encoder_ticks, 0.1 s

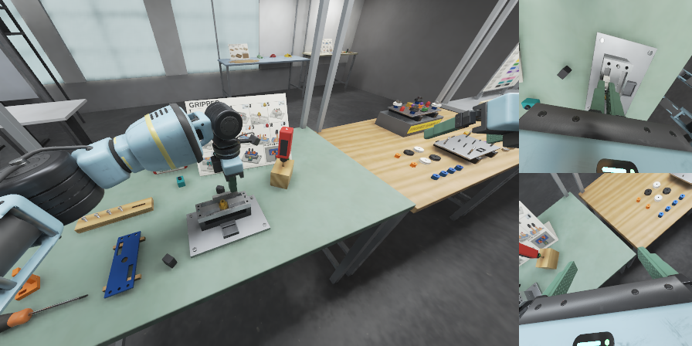R joints 134 79 -81 119 -107 81 -133, 517 -423 315, 71 -10 -70, -15 -99 0, 110. L joints 113 18 -82 77 87 -96 -10, 568 81 116, -1 -1 -100, -93 -37 1, 6. Torso joints 420. Base. Head 0 40. Camera 192 0 487, 76 0 -64, 0 -100 0
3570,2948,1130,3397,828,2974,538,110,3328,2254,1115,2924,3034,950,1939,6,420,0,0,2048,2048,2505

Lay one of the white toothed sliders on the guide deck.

3570,2948,1130,3397,828,2974,539,110,3327,2255,1117,2921,3036,951,1937,0,420,0,0,2048,2049,2505
